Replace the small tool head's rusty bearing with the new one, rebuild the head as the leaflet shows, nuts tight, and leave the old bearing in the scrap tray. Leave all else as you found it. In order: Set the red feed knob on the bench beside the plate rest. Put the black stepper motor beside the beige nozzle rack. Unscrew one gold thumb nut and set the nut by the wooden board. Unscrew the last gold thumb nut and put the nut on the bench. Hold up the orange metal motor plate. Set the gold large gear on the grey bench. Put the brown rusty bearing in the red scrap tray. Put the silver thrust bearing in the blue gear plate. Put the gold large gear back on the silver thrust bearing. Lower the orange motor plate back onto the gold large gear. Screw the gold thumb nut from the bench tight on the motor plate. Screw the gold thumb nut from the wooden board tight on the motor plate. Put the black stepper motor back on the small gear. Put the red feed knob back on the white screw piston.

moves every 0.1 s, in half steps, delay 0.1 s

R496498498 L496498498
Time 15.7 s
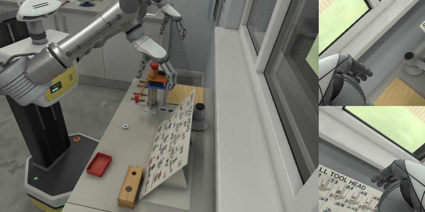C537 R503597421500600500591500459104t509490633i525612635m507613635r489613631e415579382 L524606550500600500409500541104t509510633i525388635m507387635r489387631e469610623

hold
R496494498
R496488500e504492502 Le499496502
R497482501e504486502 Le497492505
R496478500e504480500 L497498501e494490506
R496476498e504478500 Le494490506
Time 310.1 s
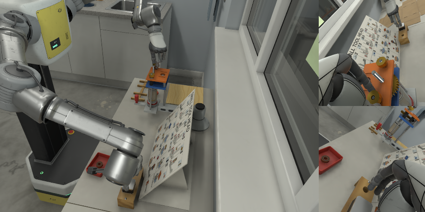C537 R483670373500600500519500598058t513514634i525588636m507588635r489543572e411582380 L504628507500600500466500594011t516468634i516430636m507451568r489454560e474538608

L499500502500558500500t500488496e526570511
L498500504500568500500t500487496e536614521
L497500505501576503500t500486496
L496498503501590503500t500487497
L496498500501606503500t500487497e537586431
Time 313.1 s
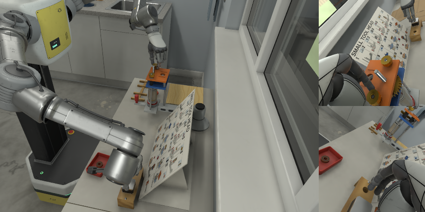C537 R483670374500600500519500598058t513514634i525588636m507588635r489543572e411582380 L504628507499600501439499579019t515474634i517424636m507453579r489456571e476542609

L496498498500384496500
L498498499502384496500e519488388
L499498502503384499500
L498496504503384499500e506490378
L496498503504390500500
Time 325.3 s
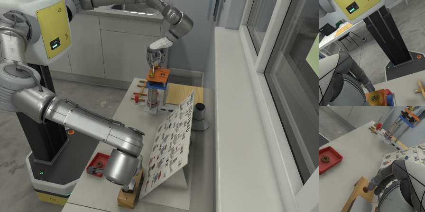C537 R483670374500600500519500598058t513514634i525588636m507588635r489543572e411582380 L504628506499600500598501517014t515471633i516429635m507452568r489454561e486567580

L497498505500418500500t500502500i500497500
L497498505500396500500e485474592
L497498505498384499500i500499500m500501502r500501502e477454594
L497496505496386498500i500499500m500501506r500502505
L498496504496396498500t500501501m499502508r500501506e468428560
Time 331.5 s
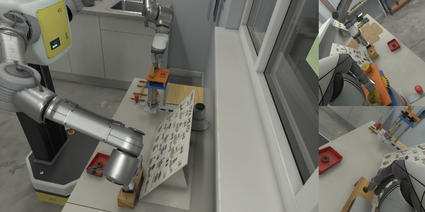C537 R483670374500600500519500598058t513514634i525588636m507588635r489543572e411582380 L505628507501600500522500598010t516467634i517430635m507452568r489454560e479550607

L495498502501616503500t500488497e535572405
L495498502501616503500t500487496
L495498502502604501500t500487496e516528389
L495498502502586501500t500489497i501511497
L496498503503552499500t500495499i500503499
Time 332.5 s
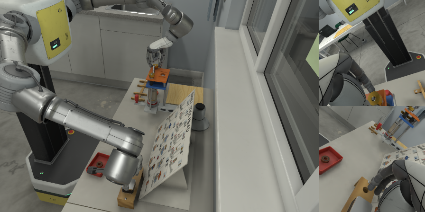C537 R483670374500600500519500598058t513514634i525588636m507588635r489543572e411582380 L504628507499600499599501515014t515471635i516429635m507452568r489454560e486567580

L498500504501424498500t500502499i500498500e493482564
L497498505500398500500
L497496505498384499500e480462598
L500498504496384498500t500501500m500501504r500501503e471442589
L499496502496394498500i500499501m500501506r500502506
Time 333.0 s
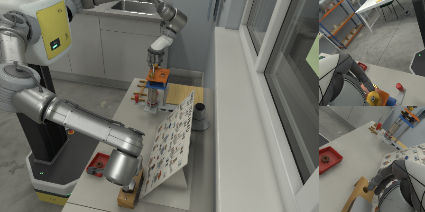C537 R483670374500600500519500598058t513514634i525588636m507588635r489543572e411582380 L504629507500600502566499575017t515473633i516426635m507452568r489454560e483561598

L497498501496406498500t500501501m500500506r500503507
L497498501496416498500i500499500m500500503r500501506e468402501
L499496502496432498500m500500502r500500504
L496494503496448498500m500500502
L494498503498454499500m500500502r500500502e486466488
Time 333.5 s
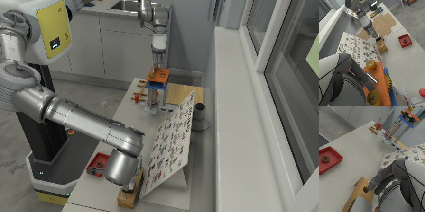C537 R483670374500600501519499598058t513514634i525588636m507588635r489543572e411582380 L504628507499600501491499600019t514474634i517426635m507453574r489456569e475537604

L494500503498456499500m500500502
L495502504498454499500m500500502
L497500505498430499500m500500502
L498498504498402499500m500500502e523556499
L498498499499388497500m500500502
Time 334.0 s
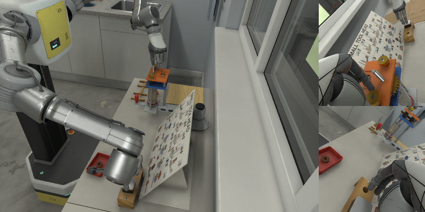C537 R483670374500600500519500598058t513514634i525588636m507588635r489543572e411582380 L504629507499600501447499585019t514474634i516425635m507453577r489456571e475541608

L497496496499384497500m500500502e524506420
L496498498501384498500r500500501
L497500501503384499500e515486381
L497500501503384499500
L496498503503386499500e503494379
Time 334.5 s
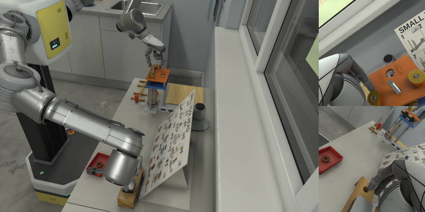C537 R483670373500600500519500598058t513514634i525588636m507588635r489543572e411582380 L504628507499600498400499498019t514474634i516424635m507453580r489456571e480544591

L495498502504398500500
L495498502504416500500
L496498503504448500500
hold
L495498504502496501500
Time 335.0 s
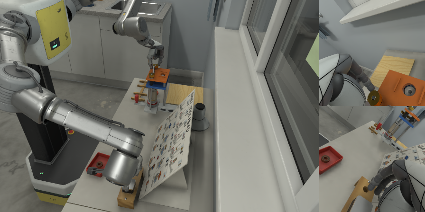C537 R483671373500600500519500598058t513514634i525588636m507588635r489543572e411582380 L504628506501600499432500426019t514474634i516424635m507453580r489456572e481544570

Lt501498500
Lt501494500i500504500
hold
Lt501495500i500504500
Lt501495500i500504500
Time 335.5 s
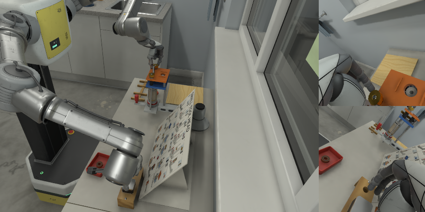C537 R483670373500600500519500598058t513514634i525588636m507588635r489543572e411582380 L504628507500600500434500425013t515470634i516427635m507453580r489456572e481543569

Lt500499500i499500500
Lt500495498i500505499r500500499
L499500502t501489496i502510497m500500497r500500497
L499500502500502500500t501485496i502514496
L499498502500520500500t501486496m500500496r500500497
L499498502500546500500t501486496m500500497r500500497
L500498504500576500500t501486496m500500497r500500497e501494557
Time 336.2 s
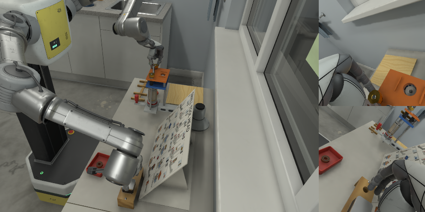C537 R483670373500600500519500598058t513514634i525588636m507588635r489543572e411582380 L504628507500600501430501429010t516467634i516430635m507453577r489456569e481543570

L500498504497600501500t501487496m500500497r500500497
L498498504497614501500t501486496m500500497r500499497e498506606
L498500504497616501500t501486496m500500497r500499497
L497498501497618501500t500486496m500500497r500499497e488518612
L497498501497616501500t500487496m500500497r500499497
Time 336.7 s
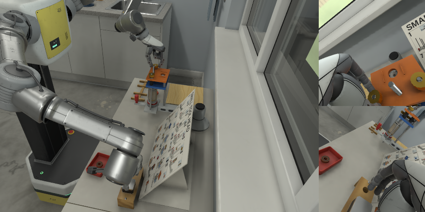C537 R483670374500600500519500598058t513514634i525588636m507588635r489543572e411582380 L504628507500600501400500507010t516467634i516429635m507453572r489455563e480544592

L496498503497618501500t500487496m500499497e479504582
L496500503497614501500t500487496r500499499
L496498500496588503500t500487496e483464511
L496498500496558503500t500488497i502514496e485450481
L496498500496542503500t500488497
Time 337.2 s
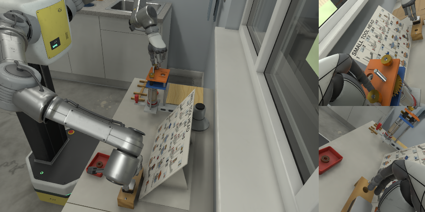C537 R483670374500600500519500598058t513514634i525588636m507588635r489543572e411582380 L504629507500600501450499587010t516466634i516429635m507452568r489454561e475541608

L496498500499538502500t500488496
L499498502500534500500t500487496e492460455
L499498502500534500500t500487496e509514491
L496500503500546500500t500486497
L495500502502560501500t500486497i502512497
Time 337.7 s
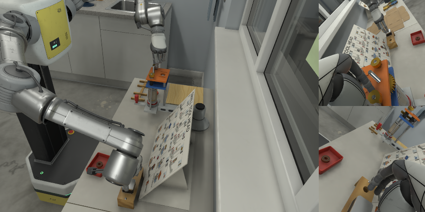C537 R482670373500600501519499598058t513514634i525588636m507588635r489543572e411582380 L505629507501600500483500599010t516468634i516430635m507452568r489454561e473531602

L496498503501568503500t500486496
L495498502501580503500t500486496e536602487
L493500501501598503500t500487496
L494498499503610504500t499488496i502514496e536580419
L495498502503616504500t499487496
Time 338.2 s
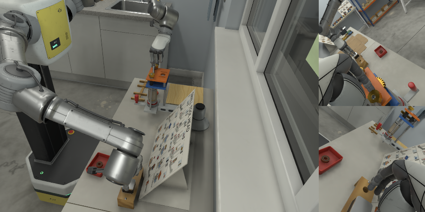C537 R483670374500600500519500598058t513514634i525588636m507588635r489543572e411582380 L505628507502600500548499588010t516467634i516429635m507452568r489454561e481556604

L495498502503610504500t499487496e523546388
L495498502503596504500t499487496
L494498503504570502500t499493498i501507498e506512417
L494498503504538502500t500499500i500501500
Lt500500499i500499500
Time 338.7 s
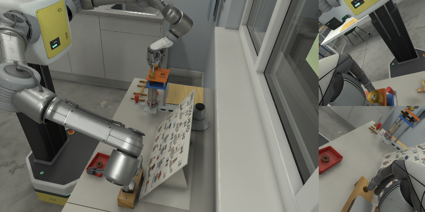C537 R483671373500600500519500598058t513514634i525588636m507588635r489543572e411581380 L505629506500600499598500520011t516468634i516430635m507452568r489454561e486566582

Lt500500499
Lt500499500i500498500
L496498503500498500500t500499500
Lt500502500i500497500
Li500498500
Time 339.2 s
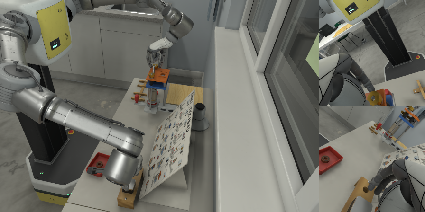C537 R483670374500600500519500598058t513514634i525588636m507588635r489543572e411582380 L504629507500600500599500514014t515470634i516427635m507452568r489454561e486566580

Li500499500
hold
L498498504500498500500t500501500m500501504r500501503
L498498504500480500500m500501507r500501506
L498498504500454500500t500501500i500499500m499502508r500501506
L498500504500424500500t500501500m499500507r500501506e494490567
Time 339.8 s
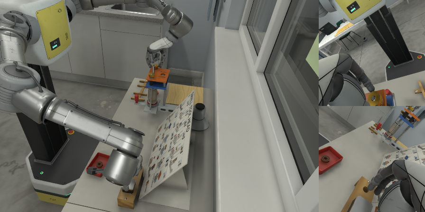C537 R483670373500600501519500598058t513514634i525588636m507588635r489543572e411582380 L504628506499600500598500520017t515473634i516426635m507453572r489455564e486566581

L497498505498400499500m500500502r500501505
L497498505498386499500m500500502e478456597
L497496505498384499500m500500502r500501502
L499496502498392499500
L497496501496404498500m500499502e466410530
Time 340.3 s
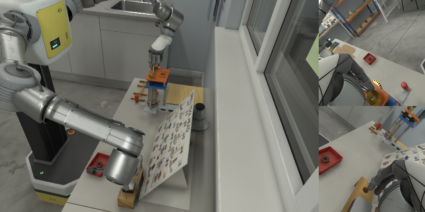C537 R483670374500600500519500598058t513514634i525588636m507588635r489543572e411582380 L504629507500600502548498587018t515473634i516424635m507454578r489456571e482556602

L497498501496418498500
L497496501496436498500
L497498501496454498500
L496498503498462499500e482448470
L493500505500464500500
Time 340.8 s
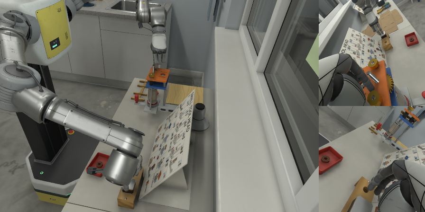C537 R483670373500600501519499598058t513514634i525588636m507588635r489543572e411582380 L505629506500600500484500599018t515473634i516425635m507453580r489457571e473532601

L493500505498464499500e516556538
L497500505498458499500e523580551
L498500504498430499500
L500498500498402499500e525562495
L499498497499386497500
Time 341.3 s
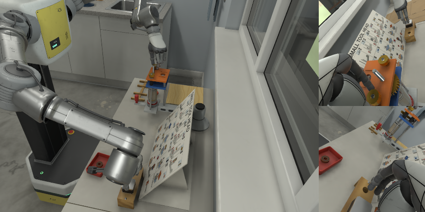C537 R483670374500600500519500598058t513514634i525588636m507588635r489543572e411582380 L504629507499600501445499584018t515473634i516425635m507453580r489457571e476542609

L499498497501384498500e524506416
L496498498501384498500
L497498501501384498500e515486381
L498500504503382499500
L498498504504386500500e501488378
